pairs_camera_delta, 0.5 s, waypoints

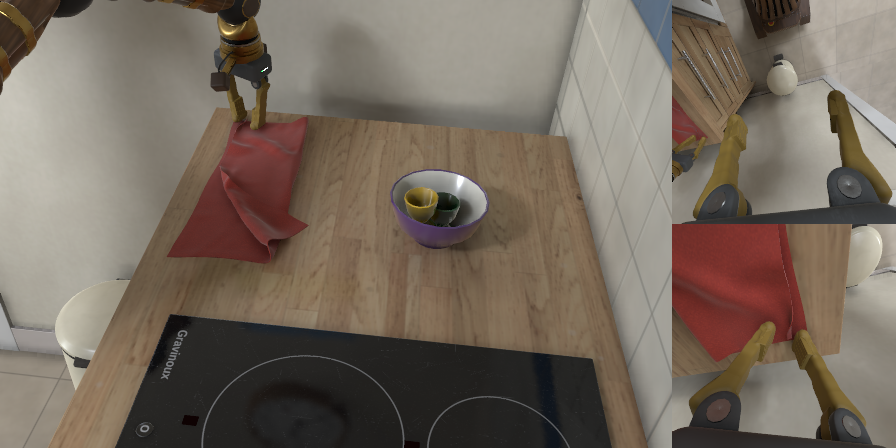R -150 -185 1199, 0 73 68, -83 -38 41, 24. L -570 -294 955, -3 77 63, -99 -10 7, 100. Camera 640, 3 -77 -63

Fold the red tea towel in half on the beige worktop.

R: position x=-6 y=-5 z=+3 grip=+1 | L: position x=+0 y=+0 z=+0 rotation rx=+0.1 ry=+0.0 rz=-0.1
